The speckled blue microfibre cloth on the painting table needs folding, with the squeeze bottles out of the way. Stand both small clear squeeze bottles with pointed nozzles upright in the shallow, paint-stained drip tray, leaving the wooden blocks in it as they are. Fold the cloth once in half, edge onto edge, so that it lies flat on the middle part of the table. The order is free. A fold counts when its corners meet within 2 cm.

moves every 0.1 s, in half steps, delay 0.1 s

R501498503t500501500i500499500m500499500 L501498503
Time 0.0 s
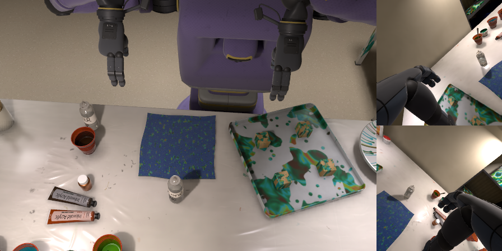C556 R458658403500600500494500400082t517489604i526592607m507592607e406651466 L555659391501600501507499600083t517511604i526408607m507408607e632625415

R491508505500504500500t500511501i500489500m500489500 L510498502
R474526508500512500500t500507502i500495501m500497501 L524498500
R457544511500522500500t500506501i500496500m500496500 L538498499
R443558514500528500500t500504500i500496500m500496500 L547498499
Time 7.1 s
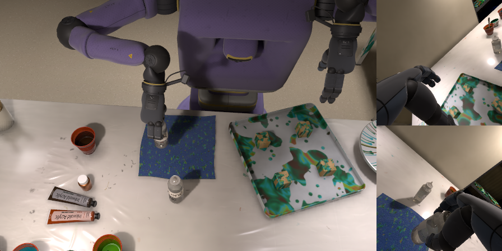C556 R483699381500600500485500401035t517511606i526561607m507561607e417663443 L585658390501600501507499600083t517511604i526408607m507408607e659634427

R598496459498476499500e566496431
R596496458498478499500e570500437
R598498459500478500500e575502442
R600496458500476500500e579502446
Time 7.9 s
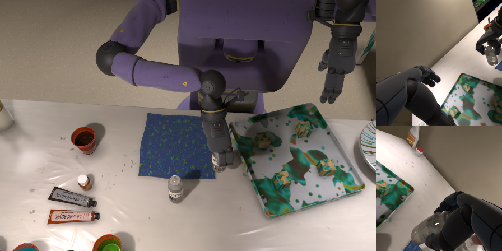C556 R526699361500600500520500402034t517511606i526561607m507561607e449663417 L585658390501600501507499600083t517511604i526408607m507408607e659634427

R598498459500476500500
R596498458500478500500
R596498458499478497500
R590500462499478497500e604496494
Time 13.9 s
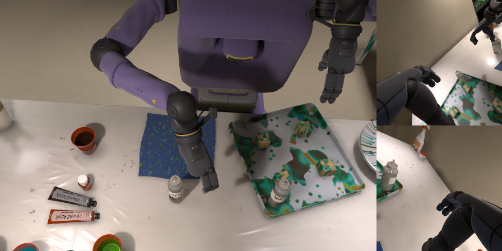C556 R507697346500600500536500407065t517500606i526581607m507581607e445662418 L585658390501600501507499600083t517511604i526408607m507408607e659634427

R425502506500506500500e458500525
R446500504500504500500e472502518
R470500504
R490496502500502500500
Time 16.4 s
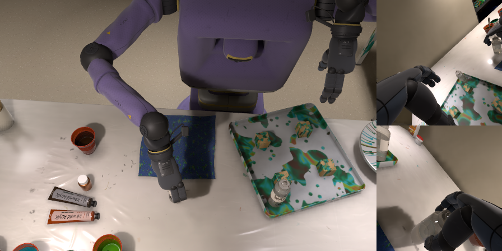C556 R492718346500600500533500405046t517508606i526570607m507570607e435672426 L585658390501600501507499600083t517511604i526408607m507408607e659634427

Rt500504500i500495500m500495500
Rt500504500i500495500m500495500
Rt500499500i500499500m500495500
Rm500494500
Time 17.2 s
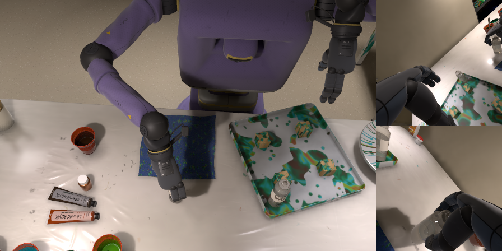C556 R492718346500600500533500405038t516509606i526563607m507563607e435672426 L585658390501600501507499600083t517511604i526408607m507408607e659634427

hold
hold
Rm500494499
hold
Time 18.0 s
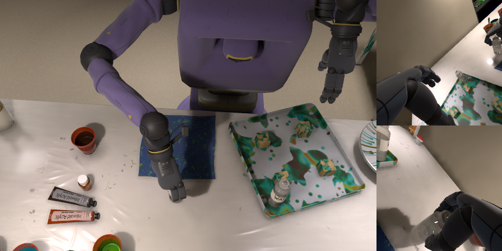C556 R492718346500600500533500405036t516509606i526561607m507561607e435672426 L585658390501600501507499600083t517511604i526408607m507408607e659634427

hold
hold
hold
hold
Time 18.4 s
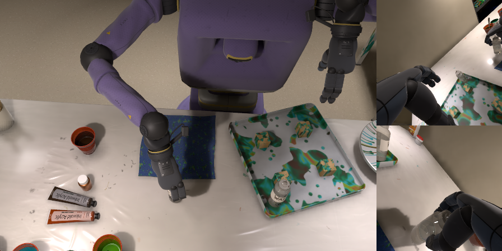C556 R492718346500600500533500405035t515510605i526561607m507560607e435672426 L585658390501600501507499600083t517511604i526408607m507408607e659634427

R502498501
R504498502
hold
hold
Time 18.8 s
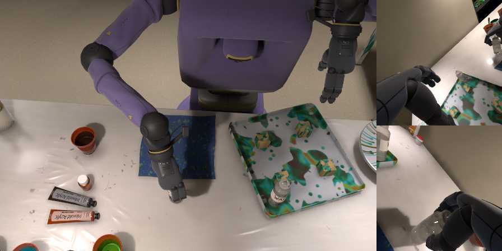C556 R492718346500600500533500405035t515510605i526560607m507560607e435672425 L585658390501600501507499600083t517511604i526408607m507408607e659634427

hold
R499474502e502484496
R501448503
R508422506t503511499
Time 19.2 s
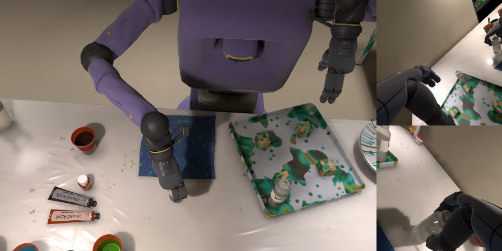C556 R492716346500600501533500406035t515510605i526561607m507560607e435671425 L585658389501600501507499600083t517511604i526408607m507408607e659634427

R523416513499498502500
R551436523499494502500
R578464535500490500500
R591486541500488500500e534490478
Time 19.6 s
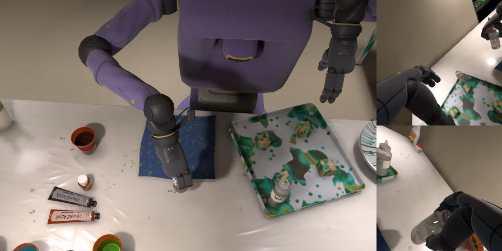C556 R498701348499600500534500406035t516510605i526561607m507561607e436664424 L585658390501600501507499600083t517511604i526408607m507408607e659634427

R593494542500490500500e539492476
R595496543500490500500e544498476
R595498543500490500500e551500475
R593498542501490498500e553500476
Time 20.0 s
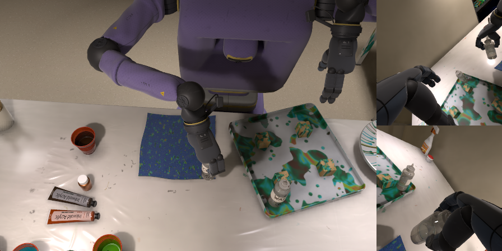C556 R518700357499600500542500409035t516510605i526561607m507561607e444662419 L585658390501600501507499600083t517511604i526408607m507408607e659634427

R593498542501488498500e557500475
R594498540500488500500
R594496540500490500500
R589500540500490500500
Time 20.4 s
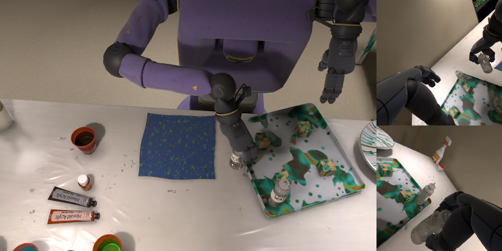C556 R539700366500600500550500413035t516510605i526561607m507561607e456662414 L585658389501600501507499600083t517511604i526408607m507408607e659634427

R583510540498490499500
R559536529
R531558514500496500500e525530498
R508556506e508528501
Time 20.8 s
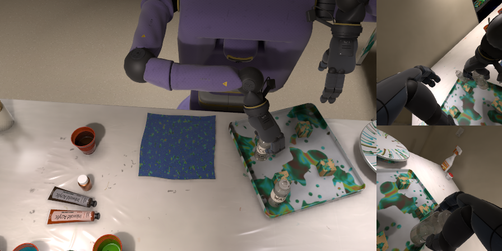C556 R555702373500600499555500416035t516510605i526561607m507561607e469664411 L585658390501600501507499600083t517511604i526408607m507408607e659634427

R501542503e504524502
R498522504
hold
hold
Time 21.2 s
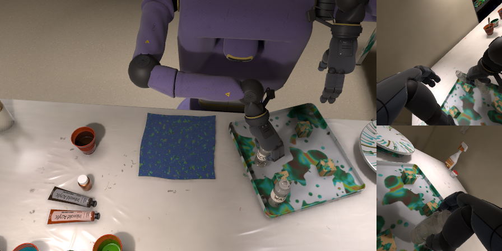C556 R558714374499600500556500417035t516510605i526561607m507561607e471669411 L585658390501600501507499600083t517511604i526408607m507408607e659634427

R497496501
hold
R499500502
R499504502
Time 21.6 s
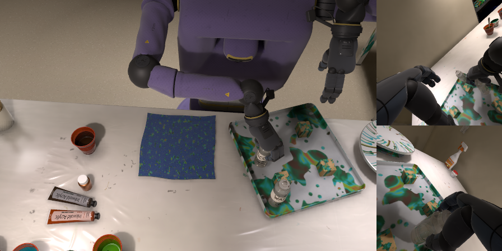C556 R558714374499600500556500417035t516510605i526561607m507561607e470669411 L585658390501600501507499600083t517511604i526408607m507408607e659634427

R499508502
R499508502
R498508504
R498508504
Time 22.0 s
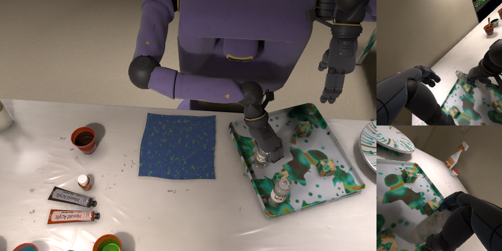C556 R558716374500600500556500417035t516510605i526561607m507561607e470670411 L585658390501600501507499600083t517511604i526408607m507408607e659634427

R499508502
R499496502
hold
hold
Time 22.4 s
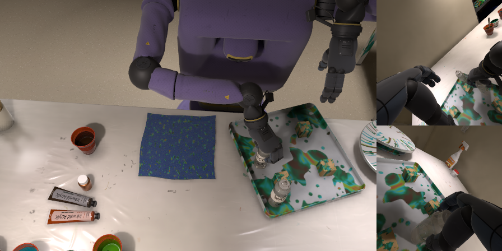C556 R558717374500600500556500417035t516509605i526560607m507560607e470671411 L585658390501600501507499600083t517511604i526408607m507408607e659634427

hold
hold
hold
Rt503509500i500495499m500497499
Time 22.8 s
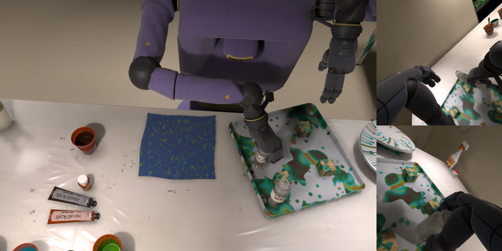C556 R558717374500600500556500417035t516510605i526560607m507560607e471671411 L585658390501600501507499600083t517511604i526408607m507408607e659634427

R497498501t501503500i500498500m500499500
Rt500499500i500501500m500501500
Rt500497500i500503500m500503500
Rt500495500i500505500m500505500
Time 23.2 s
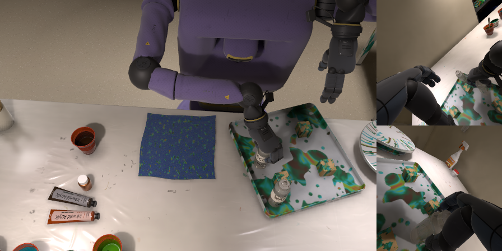C556 R558717374500600500556500417036t516509606i526561607m507561607e470671411 L585658390501600501507499600083t517511604i526408607m507408607e659634427

Rt500485499i500522499m500518500
Rt500489500i500518500m500517500
Rt501497500i500512499m500512499
Rt501503500
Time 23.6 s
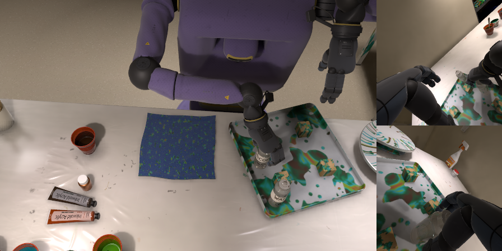C556 R558717374500600500556500417065t516496605i526577607m507577607e470671411 L585658390501600501507499600083t517511604i526408607m507408607e659634427

hold
R498492504 L497500501t500495501i500506500m500506500
R498470504 L484512497t500489501i500512500m500512500
R499444502 L469528490t500488501i500512500m500512500
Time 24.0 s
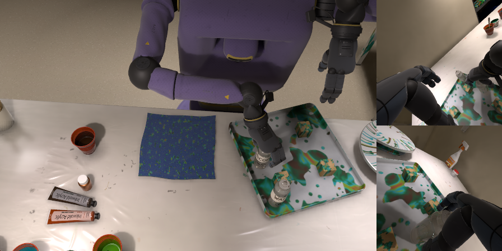C556 R558716374499600500556500417065t517499605i526581606m507581606e470671411 L585659389501600501507499600081t517508605i526411607m507411607e659634427

R499420502 L456544485t500487500i500512500m500512500
R492408503500502500500t500507500i500494500m500494500 L447554481t500488500i500512500m500512500
R461432500500510500500t500513500i500488500m500488500e472462503 L439560479502498501500t500496500i500504500m500504500
R426468495500520500500t500503500i500499500m500499500e445480510 L437564478t500491500i500506500m500503500
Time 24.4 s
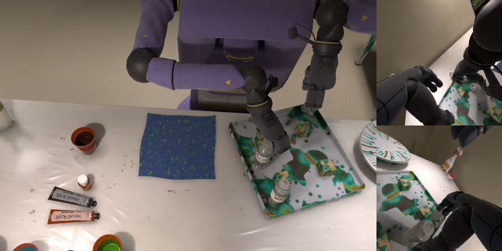C556 R556699374500600500555500416059t517503605i526578606m507578606e470663411 L575670385501600501507499600050t517492606i526427607m507427607e653636421

R403500491500526500500t500505500i500497500m500498500e429500516 L436566477t500495500i500505500m500505500
R397518491502528501500t500504500i500495500m500495500e425512521 L437562478t500491499i500507499m500504499
R394530492503528499500i500495500m500495500e425518525 L438564476t500499500i500503500m500503500
R394528492502528501500t500504500i500495500m500495500 L438564476t500492499i500507499m500504499
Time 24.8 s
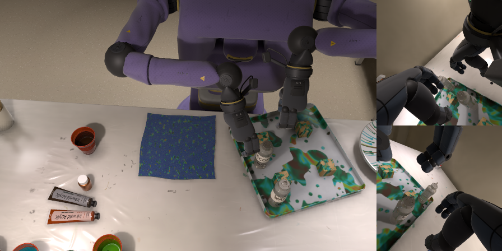C556 R535700371500600501537501407045t517510606i526571607m507571607e456661414 L561685380501600502507498600038t517485605i526432606m507432606e641641411

R396528492502528501500t500503500i500498500m500499500 L438564476502498501500t500502500i500500501m500500501
R399528491502528501500t500501500i500498500m500498500 L438564476i500499500m500499500e437532474
R395528490502530501500t500503500i500497500 L438564476e436532477
R394530492500528500500t499500500i500499500 L438564476e434536481
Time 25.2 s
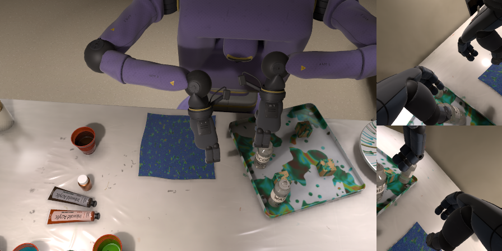C556 R513707369500600502516502401040t517513606i526568607m507568607e440665421 L548700374501600503506497600037t517486605i526433607m507433607e627648405

R396532492500526500500t500499500 L438564476499500502500
R400534492501522503500t500499500 L438560476
R405540492501516503500e458512540 L438560476
R406546490500510500500e459512543 L436558476
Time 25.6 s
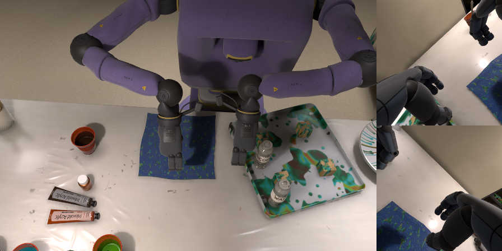C556 R490715367500600503498503400039t517513606i526567607m507567607e427668431 L534714369500600503506497600039t517487605i526432606m507432606e612656401

R412548491e466516542 L440554477
R422548493500502500500e473516536 L447546481
R440538497 L459534484
R459526499 L472524489
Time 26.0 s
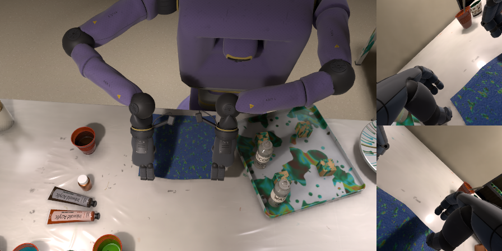C556 R471726365501600503494503400039t517513606i526567607m507567607e419671441 L521726364501600503506497600039t517487605i526432606m507432606e597664402

R478510499499500502500 L487510494e480522504
L498502499
hold
hold
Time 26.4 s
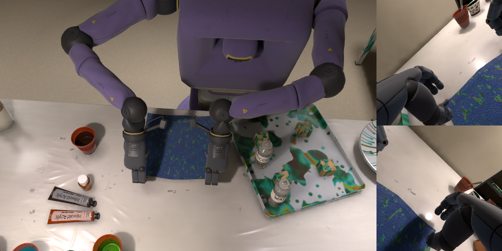C556 R467729365500600503494503400039t517513606i526567607m507567607e417672443 L518729362500600503506497600039t517487605i526432606m507432606e593668403

hold
hold
R504496502
R506496501
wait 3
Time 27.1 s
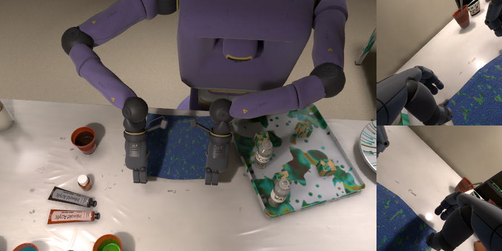C556 R467729365500600503495503400039t517513606i526567607m507567607e418672443 L518729362500600502506498600039t517487605i526432606m507432606e593668403

R500504504 L501504503
R498516505 L498516504502498501500
R498524505 L496524505
R498524505 L497524503500500500500
R500518504 L499518502
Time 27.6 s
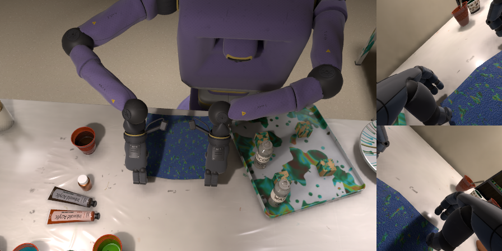C556 R467732365500600503495503400039t517513606i526567607m507567607e418674444 L517732363500600503505496600039t517487605i526432606m507432606e592670403

R501508503 L501510503
R501506503 L501504503
L502504501
L502506501
